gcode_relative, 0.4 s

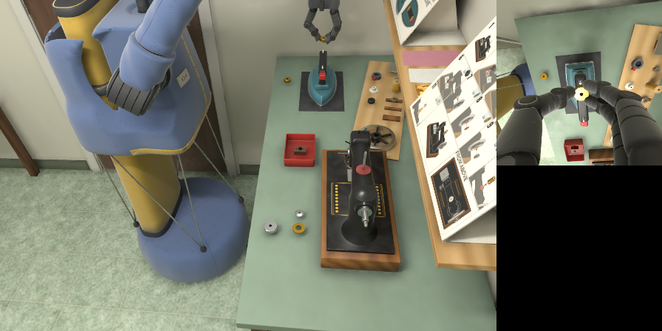R 593 294 980, 0 0 -100, 100 -8 0, 13, tips 0 -18 174, 15 16 176, -15 20 177. Base. Camera 702 -1211 1801, -21 68 -70, 97 21 -9

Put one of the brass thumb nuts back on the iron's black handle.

G91 G1 X-0.4 Y1.1 Z-22.5 A-0.1 B0.1 C0.6 S0.0
